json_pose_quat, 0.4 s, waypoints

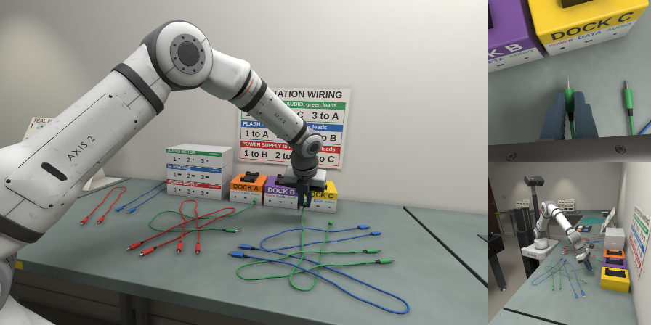R 707 -304 58, 46 1 -89, 0 -100 -1, 10. Base. Camera -42 -416 324, 90 39 -20, 40 -92 4
{"arm": {"position": [0.707, -0.304, 0.058], "rotation": [0.003, -0.972, -0.001, -0.236], "gripper": 0.010}, "base": [0.000, 0.000, 0.000]}

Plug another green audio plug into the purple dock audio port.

{"arm": {"position": [0.724, -0.255, 0.039], "rotation": [0.023, -0.969, -0.082, -0.231], "gripper": 0.000}}
